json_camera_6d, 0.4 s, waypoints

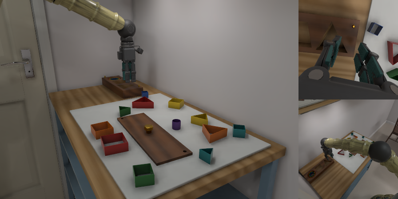R -100 -110 1128, 2 94 33, 33 30 -90, 44. Base. Camera 358, -2 -95 -32
{"arm": {"position": [-0.100, -0.110, 1.128], "rotation": [0.945, -0.127, 0.301, 0.326, 0.304, -0.895], "gripper": 0.044}, "base": [0.000, 0.000, 0.000]}

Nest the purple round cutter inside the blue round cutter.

{"arm": {"position": [-0.033, -0.067, 0.999], "rotation": [0.945, -0.126, 0.301, 0.326, 0.298, -0.897], "gripper": 0.044}, "base": [0.000, 0.000, 0.000]}
